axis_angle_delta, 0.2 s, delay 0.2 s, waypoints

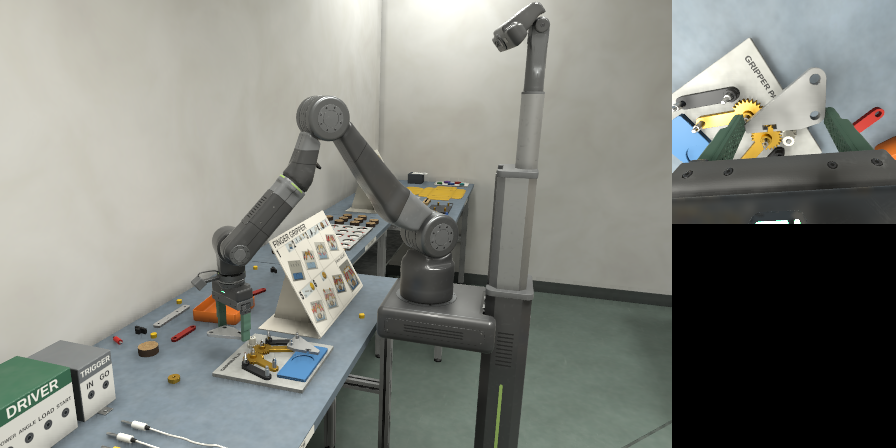R 491 306 81, 1 0 -100, 90 -44 1, 90. Base. Camera -126 1334 644, 31 -92 -24, -95 -32 0

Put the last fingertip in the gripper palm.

position: -6.1 1.5 0.0; rotation: -0.02 0.06 1.00 9.5; gripper: 8.0
base: 0.1 0.0 0.0
